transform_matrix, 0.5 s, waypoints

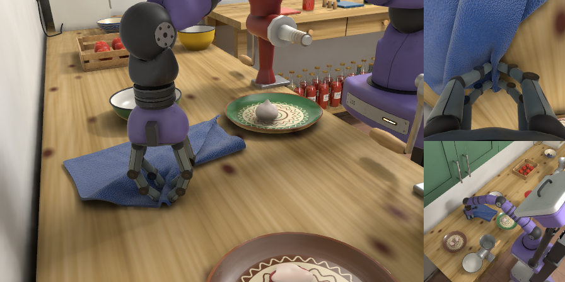R 684 146 856, 1 -1 -100, -91 41 -1, 8, tips 19 -12 146, 18 13 147, -18 14 147, -18 -12 146. Camera 785 679 1211, -29 -84 -46, -94 35 -4
matrix: -0.409 -0.912 0.007 0.684 -0.912 0.409 -0.006 0.146 0.002 -0.009 -1.000 0.856; gripper: 0.008; thumb: 0.019 -0.012 0.146; index: 0.018 0.013 0.147; middle: -0.018 0.014 0.147; ring: -0.018 -0.012 0.146

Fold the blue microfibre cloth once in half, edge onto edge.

matrix: -0.408 -0.913 0.002 0.686 -0.913 0.408 -0.004 0.146 0.002 -0.004 -1.000 0.853; gripper: 0.000; thumb: 0.019 -0.003 0.144; index: 0.018 0.001 0.144; middle: -0.018 0.002 0.144; ring: -0.018 -0.003 0.144
